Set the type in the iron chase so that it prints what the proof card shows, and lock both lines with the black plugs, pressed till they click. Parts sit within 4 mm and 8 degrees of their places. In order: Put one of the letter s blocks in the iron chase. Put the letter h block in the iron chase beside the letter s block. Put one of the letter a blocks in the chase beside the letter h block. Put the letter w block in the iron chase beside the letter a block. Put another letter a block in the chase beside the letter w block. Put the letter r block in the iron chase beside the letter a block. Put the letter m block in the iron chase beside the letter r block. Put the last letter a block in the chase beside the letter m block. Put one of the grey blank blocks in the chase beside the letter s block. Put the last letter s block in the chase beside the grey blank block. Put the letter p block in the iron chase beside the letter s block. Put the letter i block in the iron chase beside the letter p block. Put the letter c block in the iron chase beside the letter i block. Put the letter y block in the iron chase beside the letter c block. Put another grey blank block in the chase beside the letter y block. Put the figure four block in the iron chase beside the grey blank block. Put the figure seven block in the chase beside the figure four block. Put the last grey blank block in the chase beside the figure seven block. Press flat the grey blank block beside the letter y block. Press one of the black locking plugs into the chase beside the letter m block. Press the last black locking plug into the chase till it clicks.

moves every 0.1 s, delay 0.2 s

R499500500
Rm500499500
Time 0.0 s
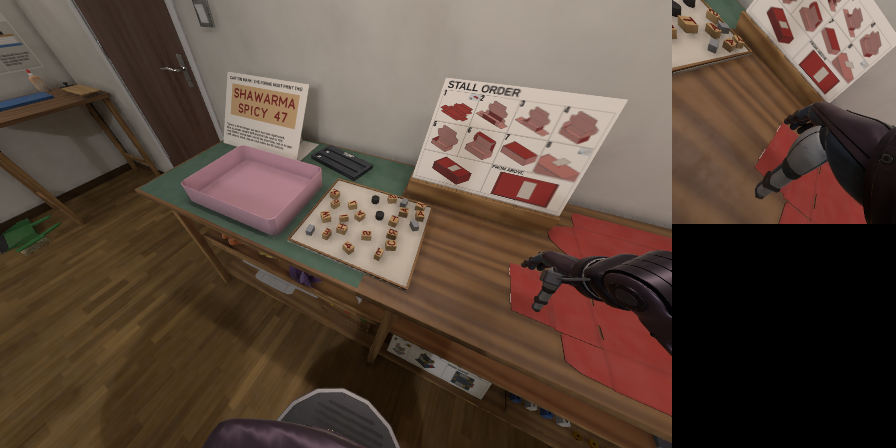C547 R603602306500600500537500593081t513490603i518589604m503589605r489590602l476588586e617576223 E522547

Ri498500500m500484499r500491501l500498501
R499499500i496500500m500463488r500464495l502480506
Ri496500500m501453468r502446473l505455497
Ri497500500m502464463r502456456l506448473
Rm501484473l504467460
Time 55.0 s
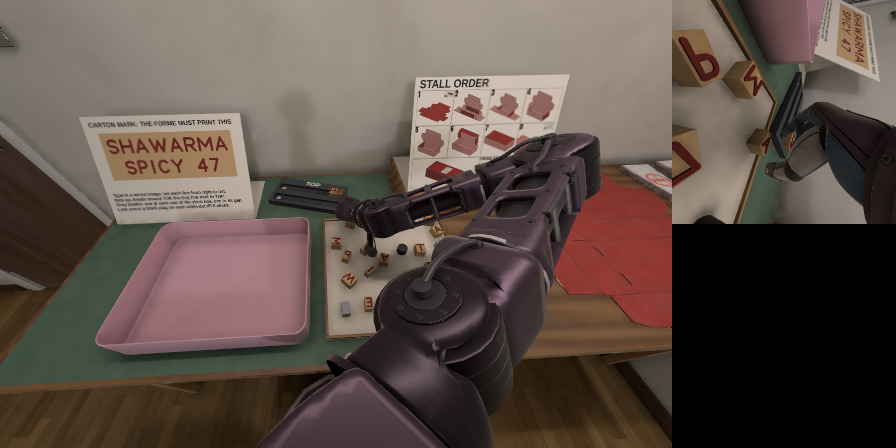C549 R515615362525574563407500537027t512512604i512567605m505536560r491534553l482533547e582546318 E451549

R499496501481500507500t500501500l501500501
R499498502478500509500r500500501e503492495
R499499502479500509500
R499500502483500508500l500500501
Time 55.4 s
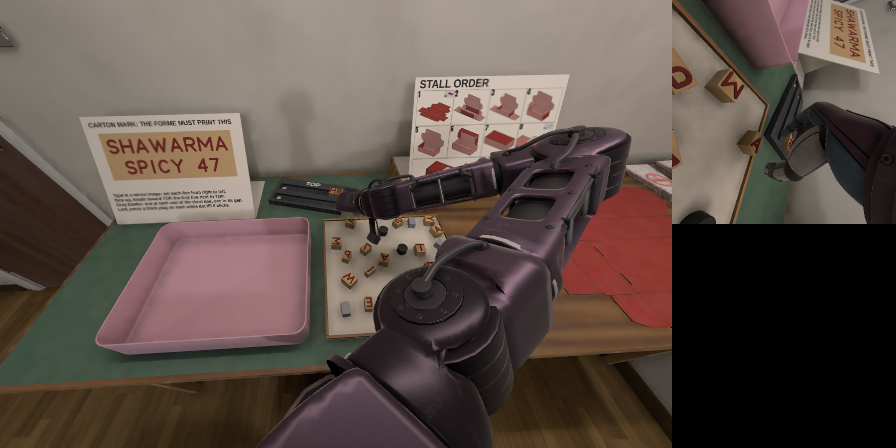C549 R515612362521584550407501537027t512512604i512567605m505537562r491534554l482533549e584543315 E451549

R499501501489501505500
R499501500494501503500
R499500499497500501500
R500500499
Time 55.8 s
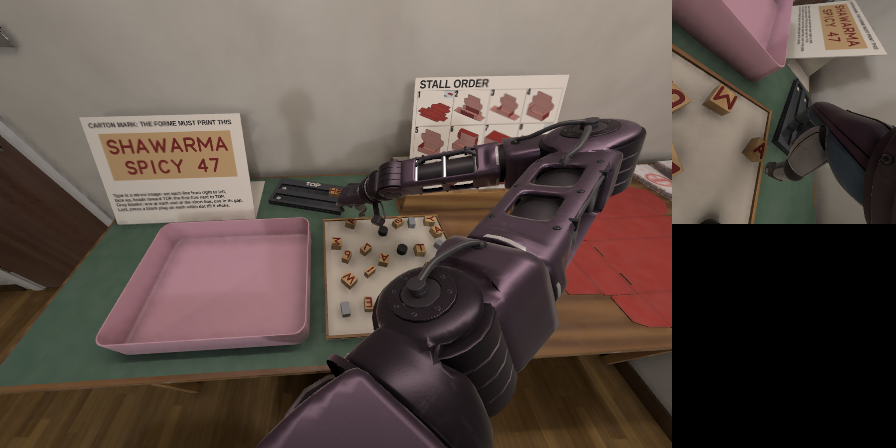C549 R515613362511595529407500537027t512512604i512567605m505537562r491534555l482533550e584540315 E451549

hold
hold
hold
hold
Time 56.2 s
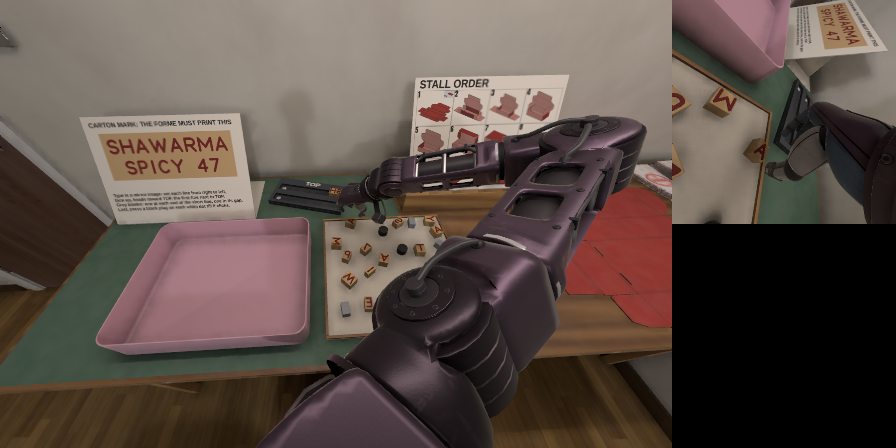C549 R515613362510596526407500537027t512512604i512567605m505537562r491534555l482533550e584540315 E451549

R498514499500499500500
R497526499
R497528499499499500500
R499519500
R500510499
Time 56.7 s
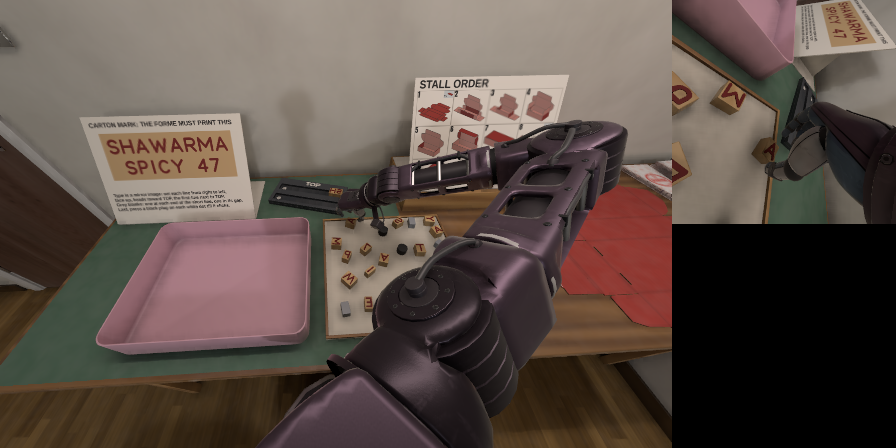C549 R514619362510596526407500536027t512512604i512567605m505537562r491534555l482533550e583542317 E451549

hold
R499500499
hold
hold
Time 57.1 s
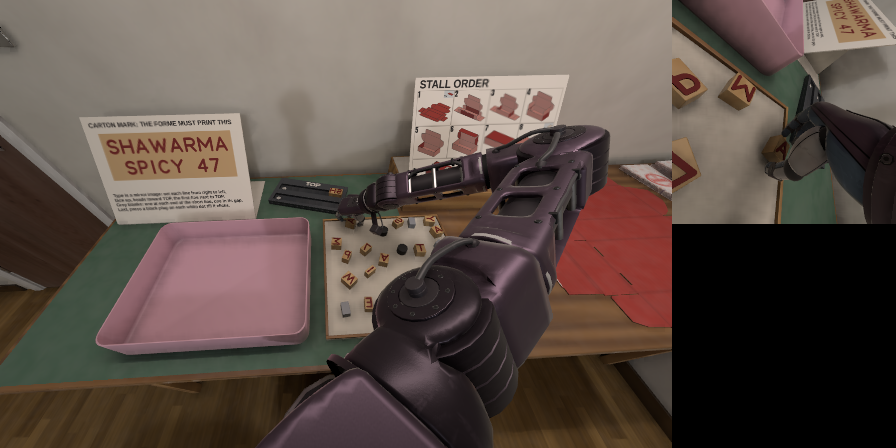C549 R514623362510596525407500536027t512512604i512567605m505537562r491534555l482533550e582544318 E451549

Rt500505500i500495500
hold
Rt500505500i500495500
Rt500504500i500495500
Rt500504500i500495500
Rt500504500i500495500
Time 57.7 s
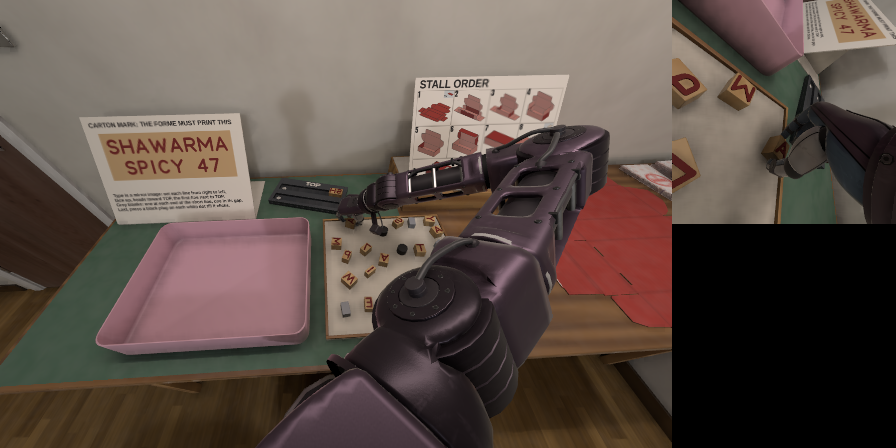C549 R514623362510596525407500536019t512517605i512562605m505536562r491534555l482533550e582544318 E451549

Rt500504500i500495500
Rt500501500i500498500
Rt501507498i501492498m500500499l500500499
Rt501514496i502486496m500500497r500500497l500500498
Rt502518494i503482494l501500498
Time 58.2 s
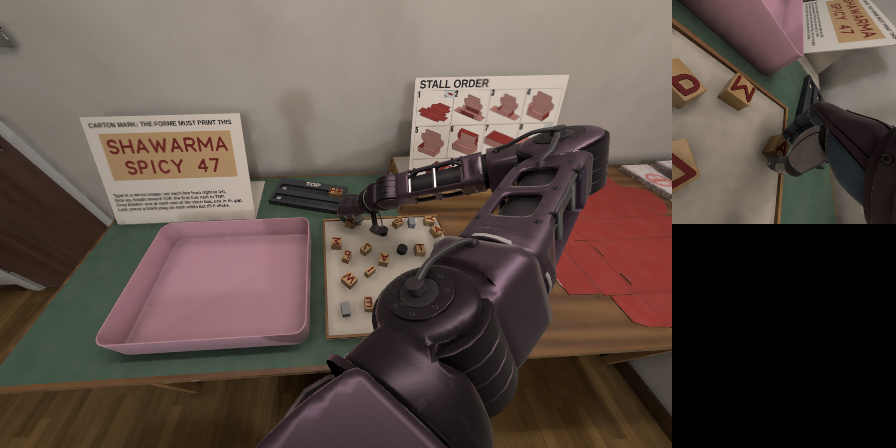C549 R514623362510596525407500536015t512520605i512558606m505536562r491534555l482533550e582544319 E451549

Rm500500497l501500498
R499492500t502518495i503482494m500500497r500500498l501501498
R499478500t501517495r500500498
R499471500m500500497r500500498l500500498
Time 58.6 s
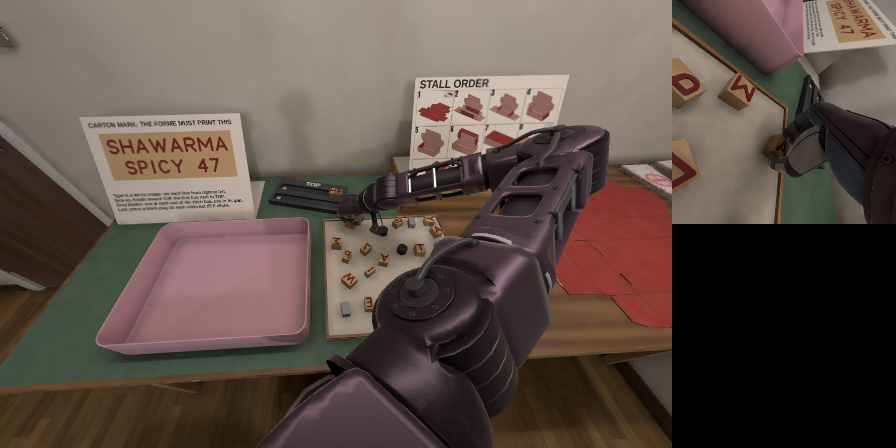C549 R514622362510596525407500536012t513522604i513557605m505537558r491534552l482533547e582544318 E451549

R499476501501502500500
R497485505501506501500t502518495m500500498r500500498l500500498
R494492510501511502500m500500498r500501498
R490497515501518502500
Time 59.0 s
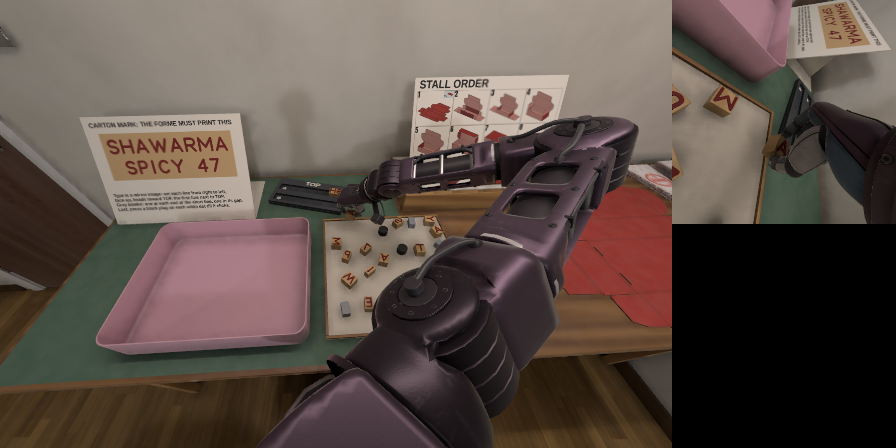C549 R514613363510596526407500537012t512522604i514557605m505537556r492534550l482534545e583540316 E451549

R486499521502525503500
R483499525503530504500m500501499r500501498l500501499
R481499528504533504500
R481499529505535503500
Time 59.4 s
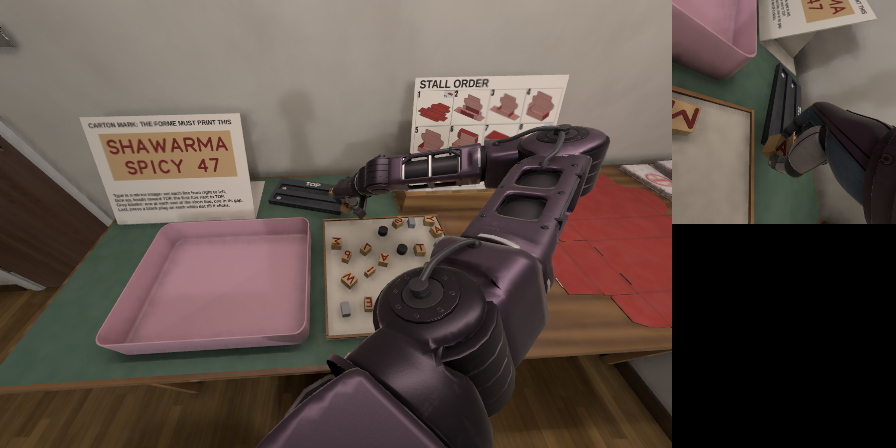C549 R509612371514596524424495565012t512522604i514557605m505537554r492535548l482534544e579547321 E451549

R480500529506536503500
R482499526506532502500
R486499519504524501500
R490499514503518500500
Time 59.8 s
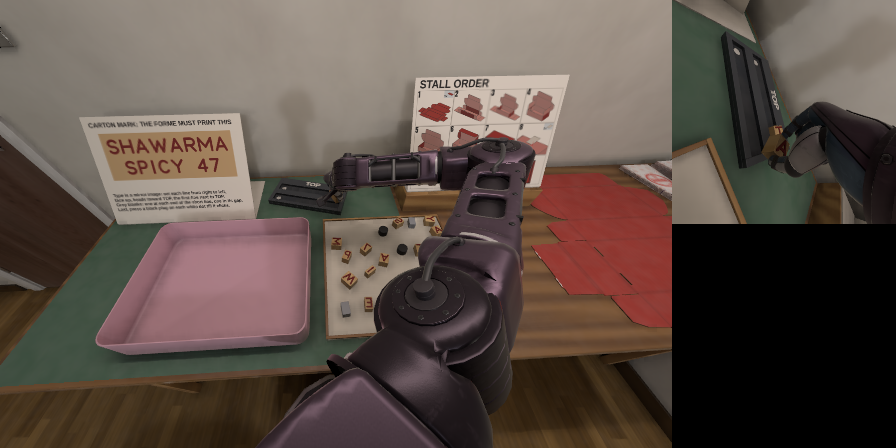C549 R503612382520596521462488592013t512522604i514557605m505538553r492536547l482535543e566557331 E451549

R492500512503516500500e476508511
R491501511503515500500e475496512
R490501511503514500500e473483513
R492500512502514500500t504518495e470476513
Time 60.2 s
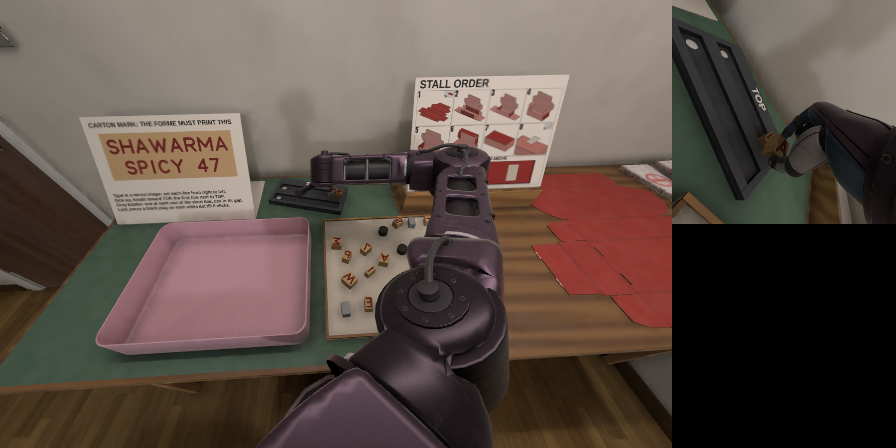C549 R500612387524595519482485597013t512522604i514557605m505538553r492536547l482535543e558560335 E451549

R494499513503514500500
R495499512503514500500
R494503512502515499500
R492505513503516499500
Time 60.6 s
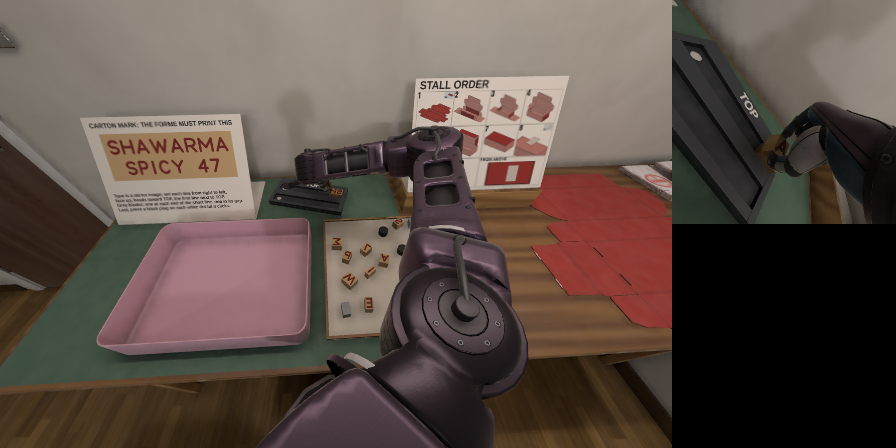C549 R497613392527595518501481598013t514522604i514557605m505538553r492536547l482535543e547554339 E451549

R493506510502513499500t501517495e464487504
R495504506502508500500e477492502
R498501503e488496501
Re497499500
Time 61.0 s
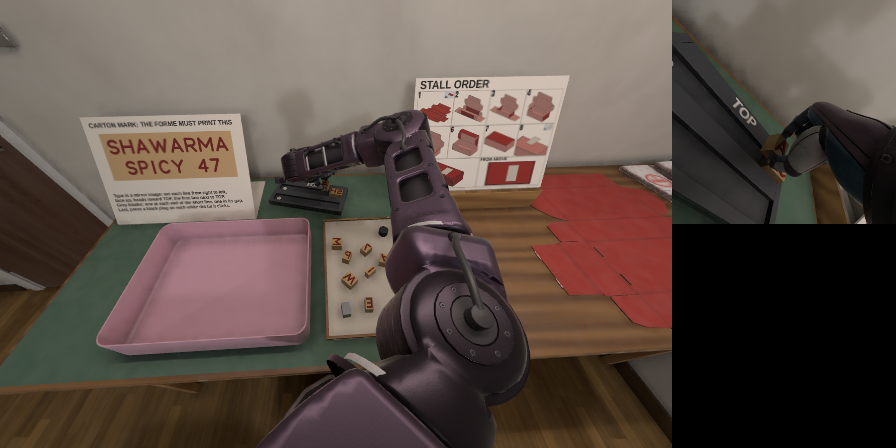C549 R494615397531594515519479596013t515522604i514557605m505538553r492536547l482535543e534549342 E451549

hold
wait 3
R500499498
hold
Rt500517495
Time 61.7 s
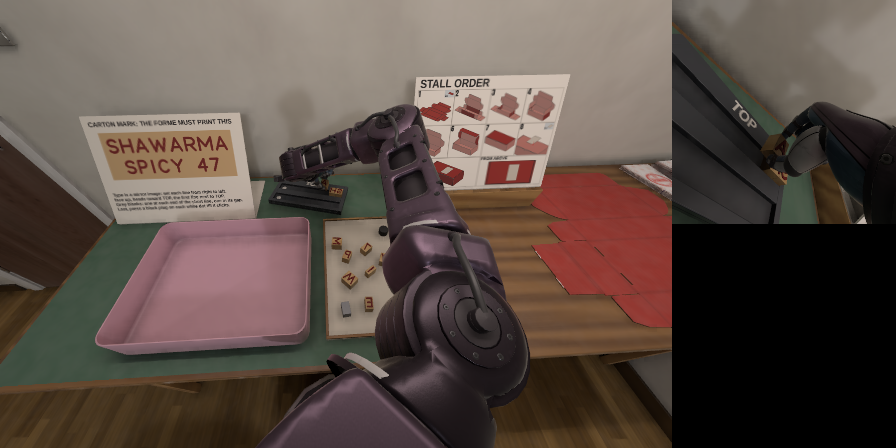C549 R494615397531594515521478595013t515522604i514557605m505538553r492536547l482535543e530547342 E451549

hold
hold
R501505498
R501512497
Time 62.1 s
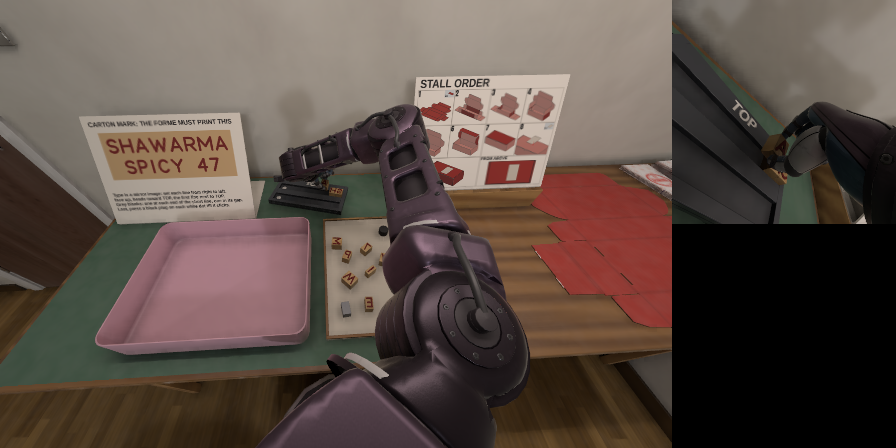C549 R494615397531594515521478595013t514522604i514557605m505538553r492536547l482535543e531547342 E451549

R500513497
R500510497
R499505496
R499502495499500500500
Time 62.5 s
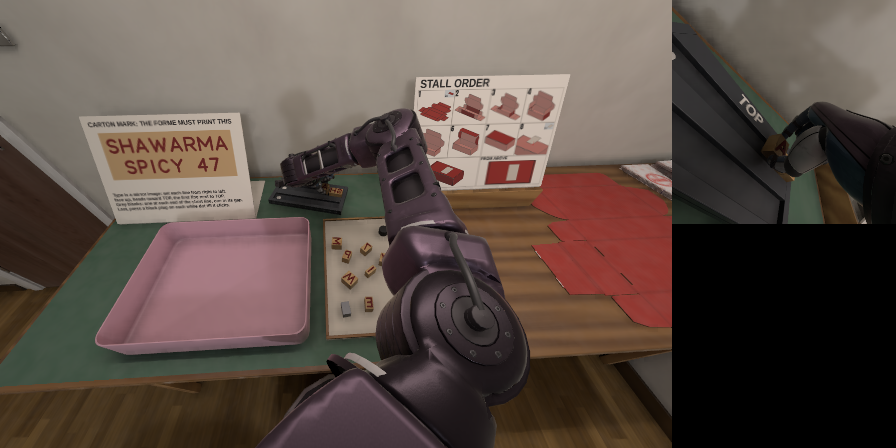C549 R494619397531594515521478595013t514522604i514557605m505538553r492536547l482535543e530549342 E451549

R500501498493501501500
R501502500486501503500
R501502502484500504500
R501502502486499503500
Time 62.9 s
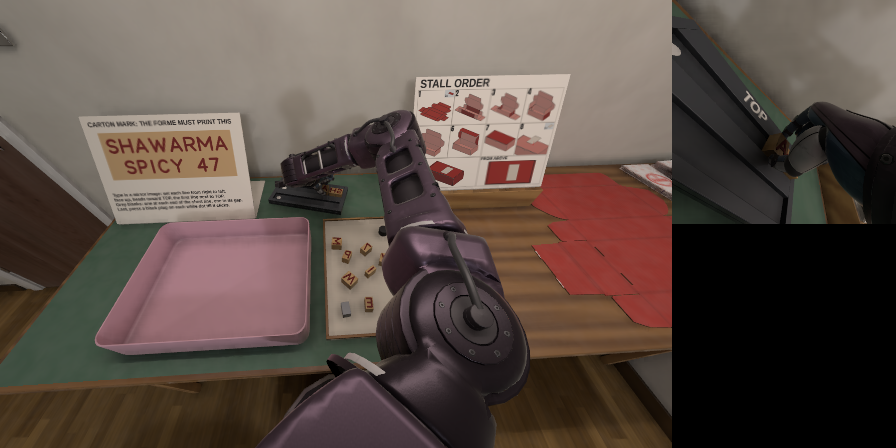C549 R494620396531595509522483596012t513523604i514558605m505538553r492536547l482535543e530549342 E451549

R503501500491500502500
R505501498496500501500
R505500498
hold
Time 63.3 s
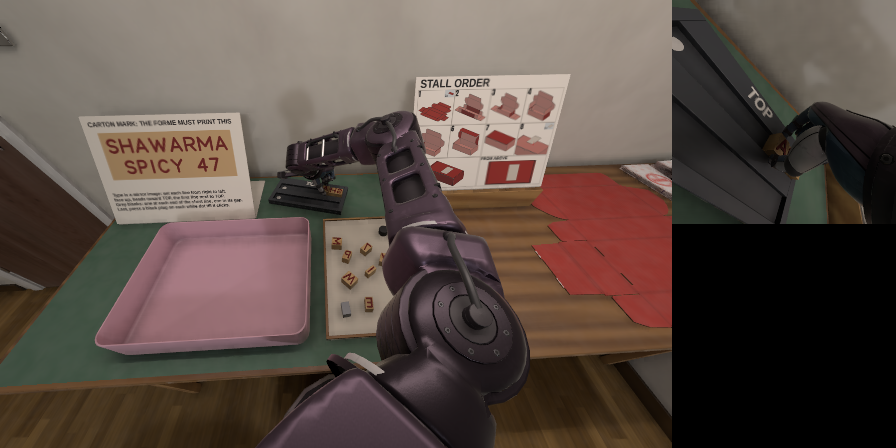C549 R495621397527596494522500598012t513523604i514558605m505538553r492536547l482535543e530550342 E451549

hold
Rt501512497i501485496
R501498498t500504499i500495499
Rt500499500i500501500
Rt500497500i501503500
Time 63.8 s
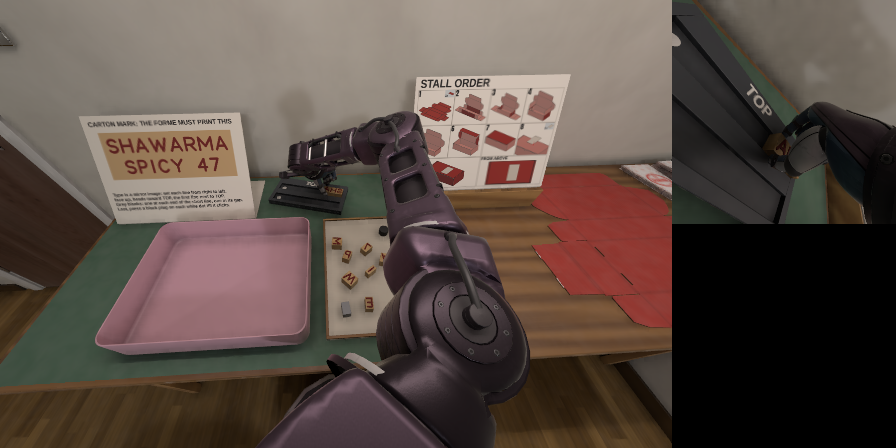C549 R496621397527596494521500598012t513523604i514558605m505538553r492536547l482535543e531550342 E451549

R501498499t500495500i501505500
R501495499t500490500i500508500m500499504r500500503l500500501
R501485499t499492500i499506500m500500505r500499503l500498505
R501475499t499495500i499503500m500500505r500498506l500499503
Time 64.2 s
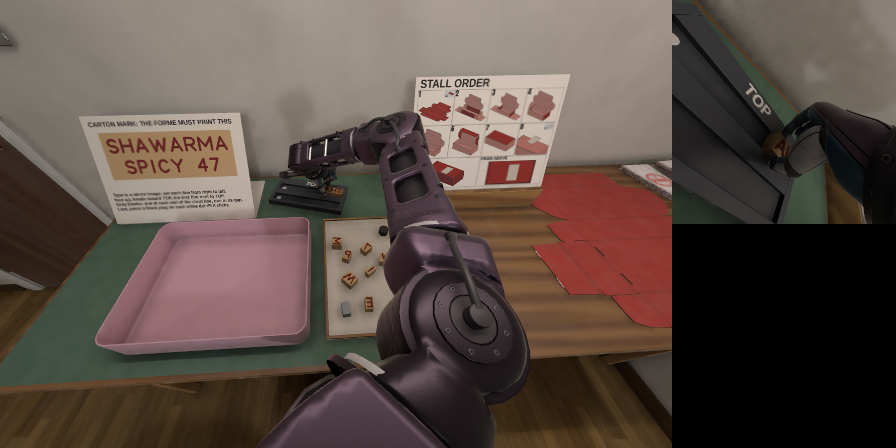C549 R496621397527596494521500598017t513520604i514561605m505538553r492536547l482535543e531550342 E451549

R501475498500499500500i499500500m500500505r500500503
R501482495500497500500m500499504r500500503l501499502
R501491490500492501500r500500502l501499503
R503496484500486501500m500500502e527495495
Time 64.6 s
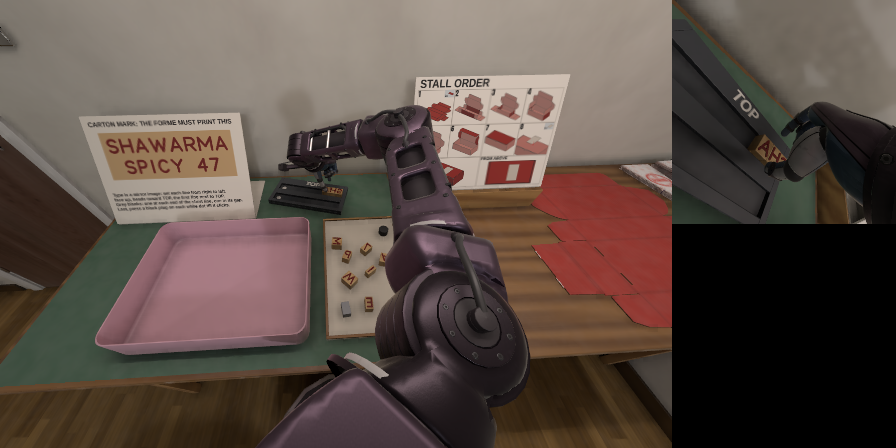C549 R496614397527596494521500598027t513512604i513567606m505537559r492534552l481534547e534547342 E451549

R505498475500479502500r500500502e538497492
R505499468500473503500r500500501l500500501
R506500462500469504500
R507499460499467504500
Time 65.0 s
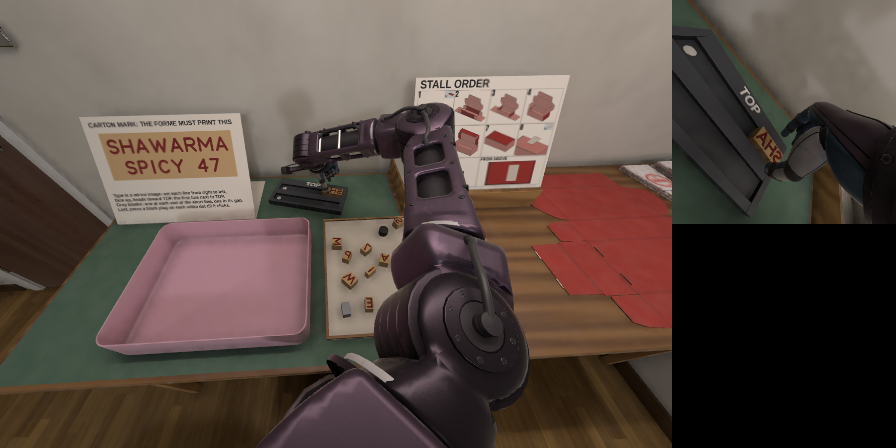C549 R497612391526596499503500600027t513512604i513567606m505537562r492534554l482533549e543545340 E451549

R508497459498466504500
R508495459498465503500
R508491460498466503500
R507489460497466503500
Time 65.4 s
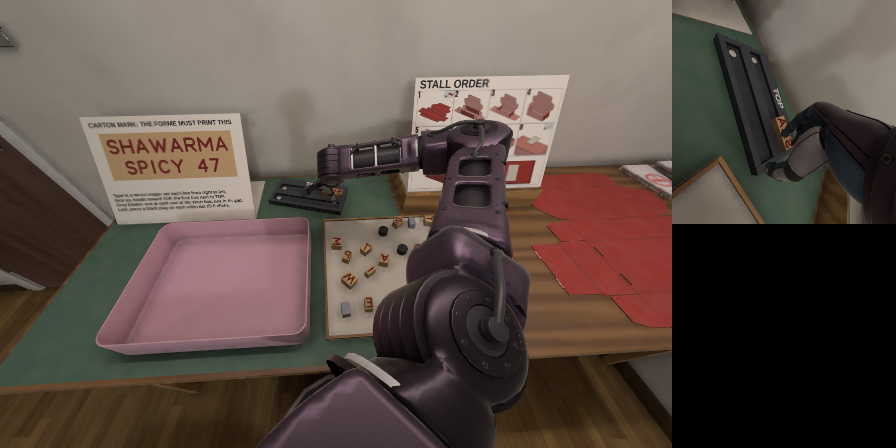C549 R500612377520598508460500592027t513512604i513567606m505537563r492534555l482533550e564550333 E451549

R507490460496465503500
R508494460496465503500
R508500462496465502500
R508504463496465502500
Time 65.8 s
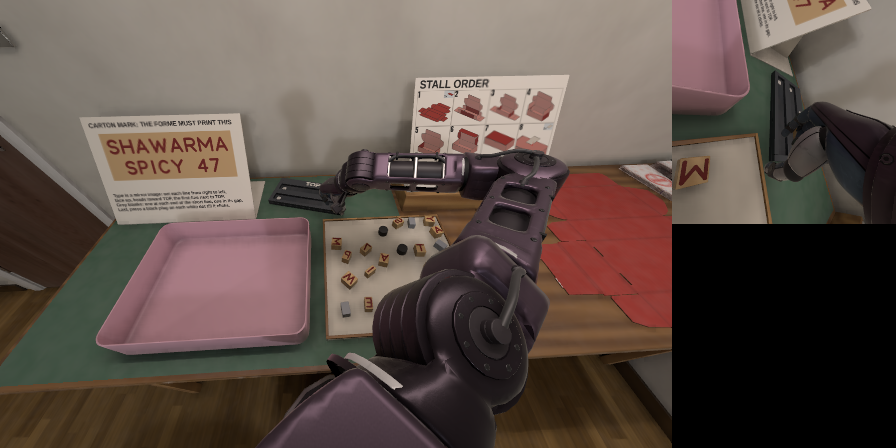C549 R503608361511599513423500564027t513512604i513567606m505537563r492534555l482533550e580556321 E451549

R507505464496465501500e515505481
R507505463496465501500e510506485
R506505463495465500500e506504491
R507505463495465499500e505501494
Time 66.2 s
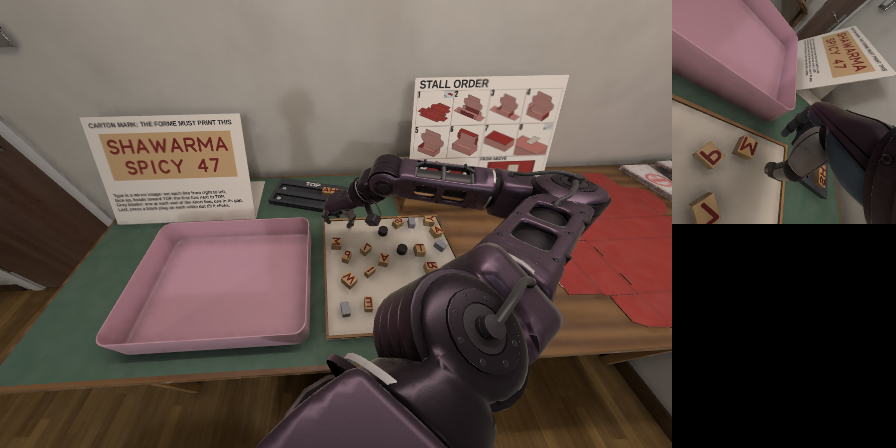C549 R506609345502599511401500515027t513512604i513567606m505537563r492534555l482533550e589560310 E451549

R507505463495465499500e501502498
R507504463495465499500
R507503465496467498500
R506503469497471498500
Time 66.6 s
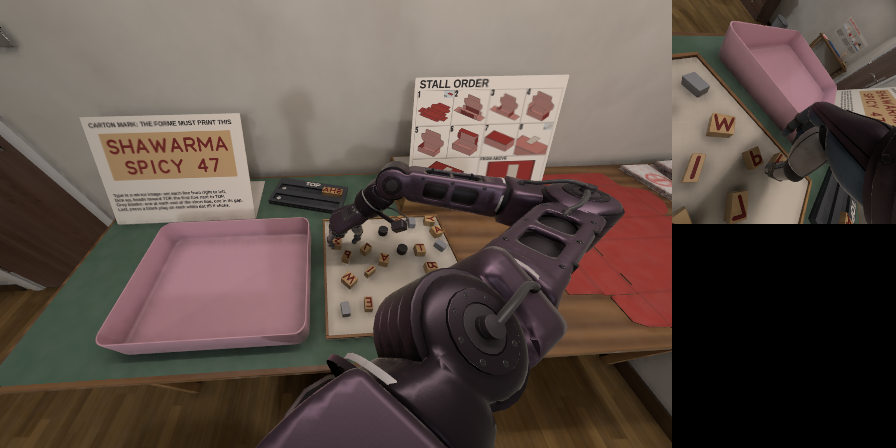C549 R509611332499600507403501475027t513512604i513567606m505537563r492534555l482533550e590560308 E451549

R504503475497477498500
R503503480497482498500
R501503486498488499500
R500502491499493499500
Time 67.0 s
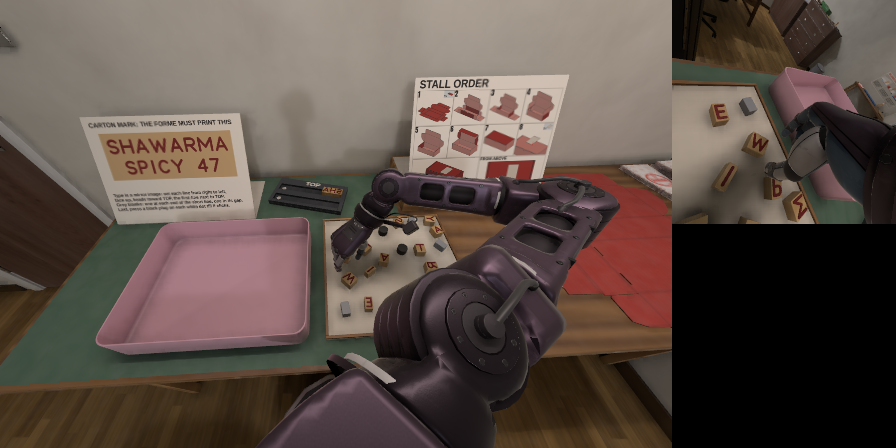C549 R511612319499600502421501439027t513512604i513567606m505537563r492534555l482533550e589560310 E451549

hold
hold
hold
R499500500500499500500
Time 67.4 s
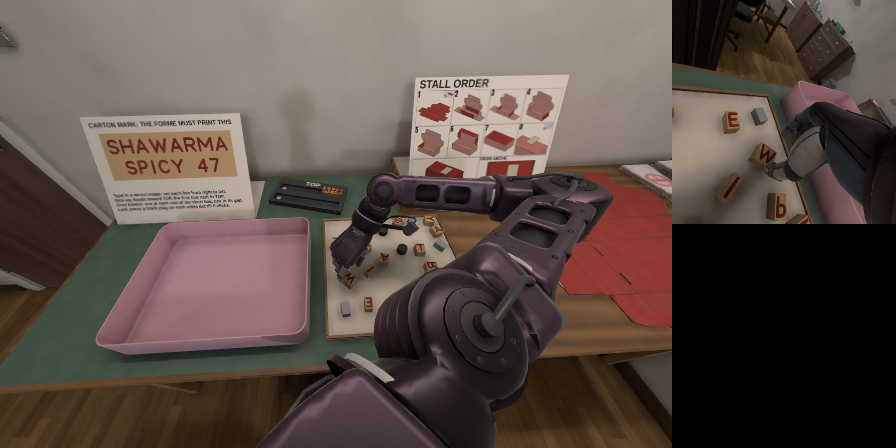C549 R512613315500600501429500430027t513512604i513567606m505537563r492534555l482533550e588559311 E451549

R499502500
R499513500500499500500
R498524500499498500500
R498525500
R499519500
